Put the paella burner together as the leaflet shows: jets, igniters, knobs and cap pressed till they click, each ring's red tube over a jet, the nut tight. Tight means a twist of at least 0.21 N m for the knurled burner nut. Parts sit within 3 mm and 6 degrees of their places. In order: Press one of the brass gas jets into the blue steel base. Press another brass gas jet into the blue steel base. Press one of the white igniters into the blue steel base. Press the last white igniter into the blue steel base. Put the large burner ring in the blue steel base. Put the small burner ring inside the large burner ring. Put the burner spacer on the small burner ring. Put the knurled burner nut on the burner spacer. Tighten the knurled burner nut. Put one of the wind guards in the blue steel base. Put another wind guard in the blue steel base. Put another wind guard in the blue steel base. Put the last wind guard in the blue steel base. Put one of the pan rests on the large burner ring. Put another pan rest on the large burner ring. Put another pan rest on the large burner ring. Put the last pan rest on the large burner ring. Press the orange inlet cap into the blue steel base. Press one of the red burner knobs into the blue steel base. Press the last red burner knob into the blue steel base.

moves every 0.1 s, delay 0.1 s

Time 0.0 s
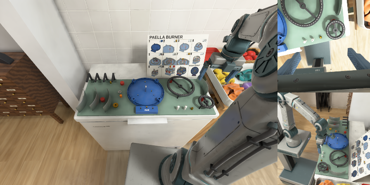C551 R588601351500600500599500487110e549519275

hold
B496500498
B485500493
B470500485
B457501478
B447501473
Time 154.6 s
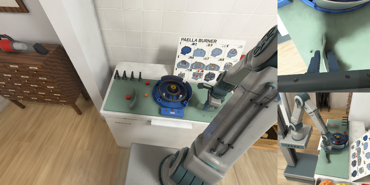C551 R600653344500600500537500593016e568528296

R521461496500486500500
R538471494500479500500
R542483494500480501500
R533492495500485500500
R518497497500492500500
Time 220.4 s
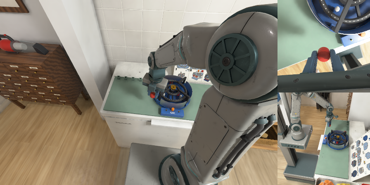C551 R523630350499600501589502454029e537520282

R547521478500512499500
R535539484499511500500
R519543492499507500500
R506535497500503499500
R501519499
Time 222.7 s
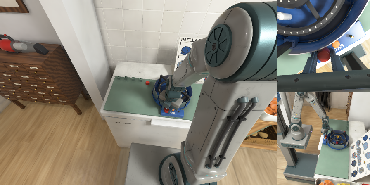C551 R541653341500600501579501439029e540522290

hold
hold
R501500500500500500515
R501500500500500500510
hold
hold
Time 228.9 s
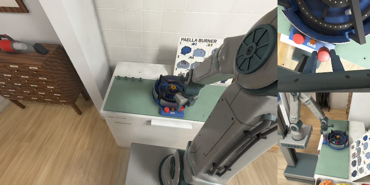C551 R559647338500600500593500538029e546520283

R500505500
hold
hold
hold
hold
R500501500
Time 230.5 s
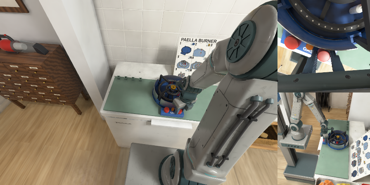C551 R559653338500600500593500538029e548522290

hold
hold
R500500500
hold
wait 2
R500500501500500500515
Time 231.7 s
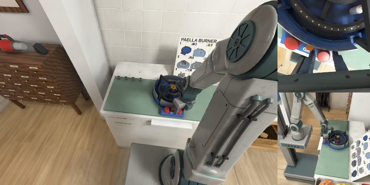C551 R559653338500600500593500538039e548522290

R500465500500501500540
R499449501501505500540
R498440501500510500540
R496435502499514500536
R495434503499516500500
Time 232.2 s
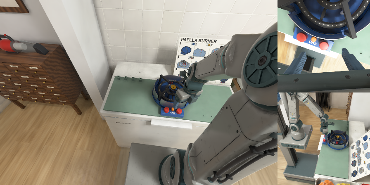C551 R559633339500600501595500531083e544518272

R494435503500516500500
R494435503500516500500
R494436503499516500500
R494439503499516500500
R495449503499513501500
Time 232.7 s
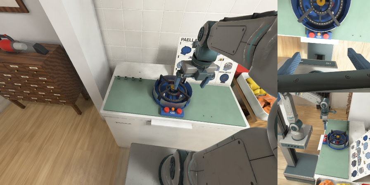C551 R556597340500600501600500502110e540518255

R497462502500510501500
R498479501500506500500
hold
hold
R500500501
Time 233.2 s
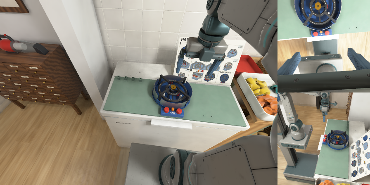C551 R554580340500600500599500486110e540518253

hold
hold
hold
hold
hold
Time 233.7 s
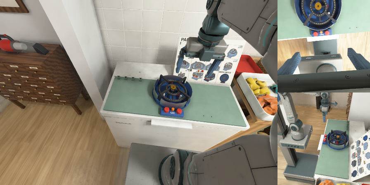C551 R554580340500600500599500486110e540518253

hold
hold
hold
hold
hold
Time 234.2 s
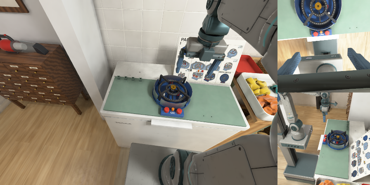C551 R554580340500600500599500486110e540518253

done
